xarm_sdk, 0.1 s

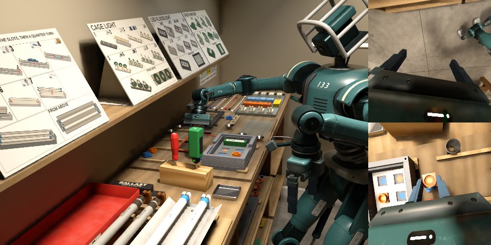R 530 -227 90, 23 46 -86, 91 -42 1, 33. L 406 517 183, -1 0 -100, -75 -66 0, 110. Base. Camera 854 1396 675, -16 -94 -29, -98 18 -2
right.set_servo_cartesian([530.3, -226.6, 89.6, 179.1, -31.0, 65.5])
right.set_gripper_position(255)
left.set_servo_cartesian([405.7, 517.0, 182.7, 179.8, 0.3, -48.6])
left.set_gripper_position(850)
base.move(0.0, 0.0, 0.0)

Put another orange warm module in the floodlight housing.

right.set_servo_cartesian([473.5, -240.1, 111.1, 179.0, -31.0, 63.9])
right.set_gripper_position(0)
left.set_servo_cartesian([405.6, 517.0, 182.7, 179.8, 0.3, -48.6])
base.move(-0.1, 0.0, 0.0)
